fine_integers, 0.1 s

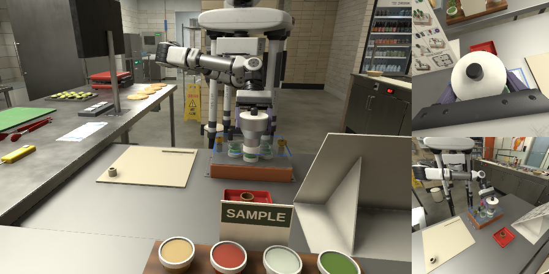R 703 196 172, 69 20 -70, 28 -96 0, 86. Base. Camera 1449 338 418, -87 -35 -36, -38 93 1
70259,19604,17191,-27750,-3909,-11656,8562,0,0,0

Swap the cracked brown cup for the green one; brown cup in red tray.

70268,19607,17100,-27796,-3917,-11565,10961,3,1,0
